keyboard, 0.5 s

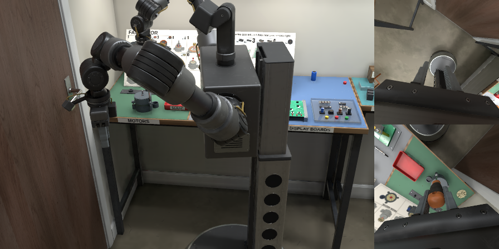R -216 739 1739, 0 100 0, -72 0 -70, 31. L -271 660 1039, 0 100 0, -13 0 99, 39. Base. Camera 962, -2 51 86, 100 4 0

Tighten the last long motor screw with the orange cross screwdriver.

R> r1 q24 x9
